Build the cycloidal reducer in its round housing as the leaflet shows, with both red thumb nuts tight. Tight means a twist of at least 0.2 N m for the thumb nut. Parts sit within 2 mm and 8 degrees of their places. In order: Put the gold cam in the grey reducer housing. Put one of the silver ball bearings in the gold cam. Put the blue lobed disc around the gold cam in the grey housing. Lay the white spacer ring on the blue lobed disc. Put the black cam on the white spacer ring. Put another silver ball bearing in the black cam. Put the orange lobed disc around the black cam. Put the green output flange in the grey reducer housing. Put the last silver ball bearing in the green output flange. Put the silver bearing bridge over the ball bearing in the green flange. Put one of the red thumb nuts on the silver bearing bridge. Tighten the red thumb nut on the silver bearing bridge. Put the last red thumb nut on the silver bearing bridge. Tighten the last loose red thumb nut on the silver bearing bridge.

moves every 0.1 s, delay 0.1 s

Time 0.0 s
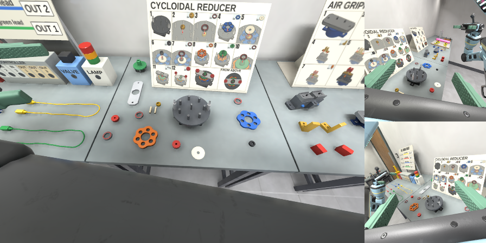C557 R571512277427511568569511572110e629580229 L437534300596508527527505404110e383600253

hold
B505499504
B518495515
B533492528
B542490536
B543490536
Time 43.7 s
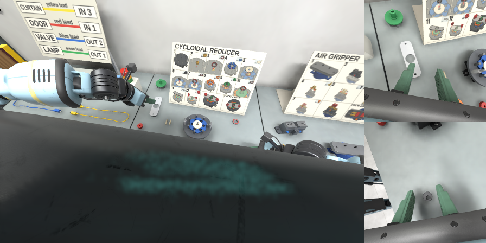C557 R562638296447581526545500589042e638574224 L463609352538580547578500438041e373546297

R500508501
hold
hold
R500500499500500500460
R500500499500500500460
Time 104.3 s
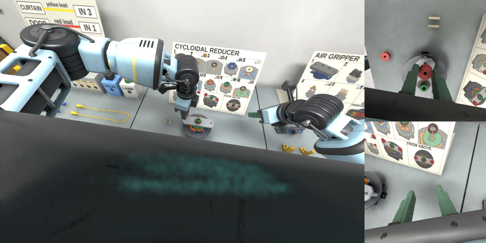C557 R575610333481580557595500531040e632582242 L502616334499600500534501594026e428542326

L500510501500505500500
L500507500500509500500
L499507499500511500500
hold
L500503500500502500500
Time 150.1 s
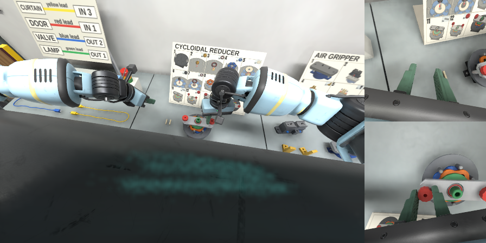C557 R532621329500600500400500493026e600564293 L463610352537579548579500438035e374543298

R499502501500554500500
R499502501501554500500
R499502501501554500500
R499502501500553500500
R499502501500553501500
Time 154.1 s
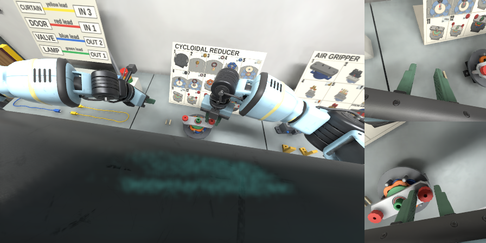C557 R531621329500600501595500467034e598573291 L463610352537579548579500438035e374543298

R500500500499447500500
R500500500500447500500
R500500500500446501500
R500500500500446500500
R500500500500447500500
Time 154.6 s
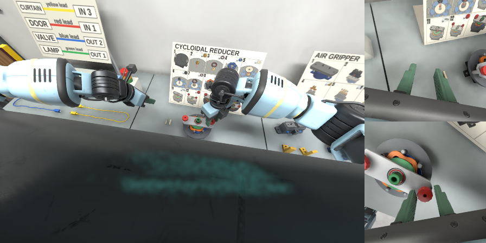C557 R531621329500600500585500553034e599567292 L463610352537579548579500438035e374543298

R499500500500447500500
R499500500500447500500
R500500500499447500500
R500500500499446500500
R500500500500446501500
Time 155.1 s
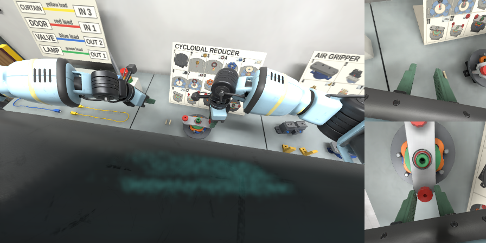C557 R532621329500600500492500600034e600563294 L463610352537579548579500438035e374543298

R499500500500447500500
R500499500500447500500
R500500500500447500500
R500500500500447500500
R500500500500446500500
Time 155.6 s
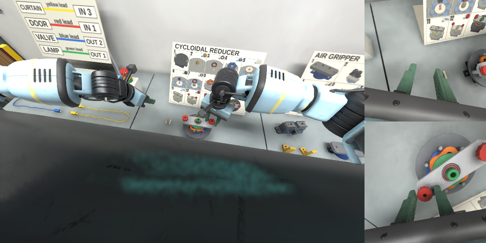C557 R531621329500600500417500556034e600559294 L463610352537579548579500438035e374543298

R500500500500446500500
R501500500500447500500
R500500500500447500500
R500500500500455500500
R500500500500475500500
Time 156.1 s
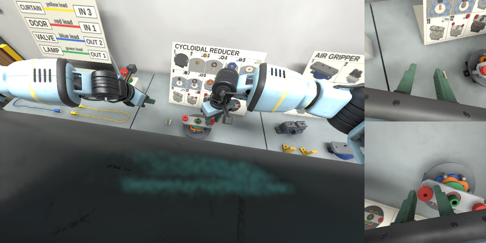C557 R531621329500600500412500452034e600556295 L463610352537579548579500438035e374543298

hold
hold
R500500500500501499466
hold
R500500501500500500500
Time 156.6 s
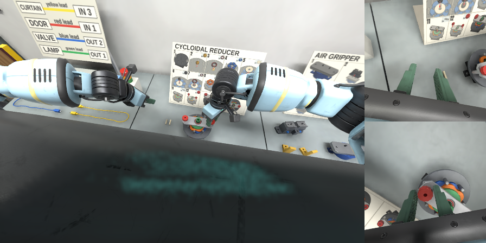C557 R531621329500600500425500434032e600555295 L463610352537579548579500438035e374543298

hold
R500500500500508500500
R500500500500529500500
R500500500500547500500
R500500500500554500500
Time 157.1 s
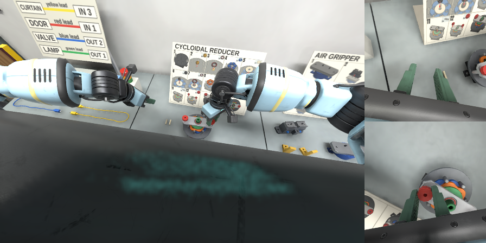C557 R531621329500600500414500449026e600556295 L463610352537579548579500438035e374543298

R500500500500555500500
R500500500500555500500
R500500500500555500500
R500500500500555500500
R500500500500555500500e500504499
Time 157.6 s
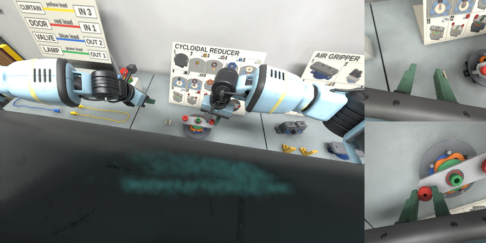C557 R532621329500600500411501547026e600559294 L463610352537579548579500438035e374543298

R499501500500555500500
R499501500501555500500
R499500501501555500500
R499500501500555500500
R499500501500555500500
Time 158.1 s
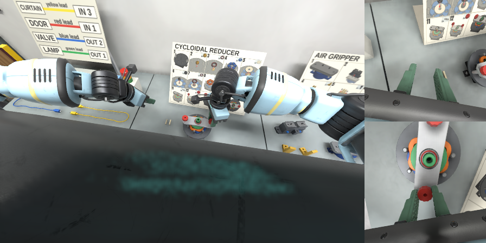C557 R532621329500600500483500599026e600563294 L463610352537579548579500438035e374543298

R499500501501555500500
R499500501501555500500
R499500501500555500500
R499501501501555500500
R499501501501555500500
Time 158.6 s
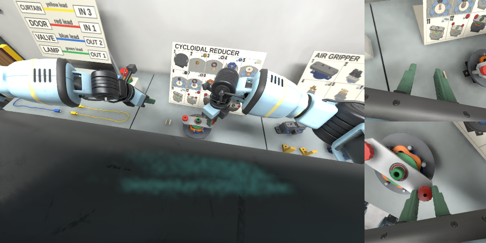C557 R531621328500600499582500558026e599568292 L463610352537579548579500438035e374543298

R499501501500555500500
R499501501500555500500
R499501502500555500500
R499501502500555500500
R500501501501555499500
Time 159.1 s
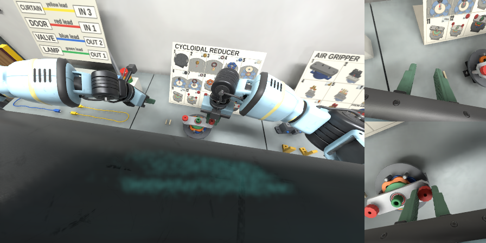C557 R531621329500600500592500460026e598573291 L463610352537579548579500438035e374543298

R500501501500555499500
R500501501500555500500
R500501501500555500500
R500501501500555500500
R500500501500547500500
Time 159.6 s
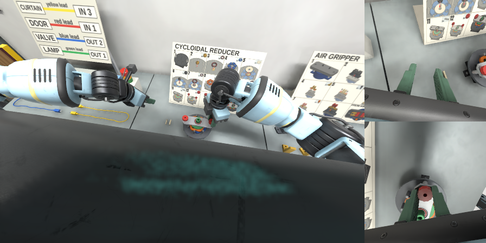C557 R531621329500600500514500401026e596580288 L463610352537579548579500438035e374543298

R500500501500526500500
hold
hold
R500500501500500500515
R500500501500500500508
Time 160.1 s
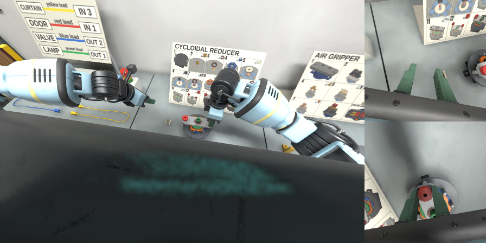C557 R531621329500600500471500404026e594583287 L463610352537579548579500438035e374543298

hold
hold
R500500499500498500500
R500500499500481500500
R500500500500460500500
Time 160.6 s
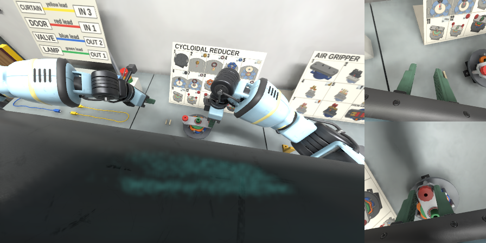C557 R531621329500600500472500404034e594583287 L463610352537579548579500438035e374543298

R500500500500448500500
R500500500500445500500
R500500500500445500500
R500500500500445500500
R500500500500445500500
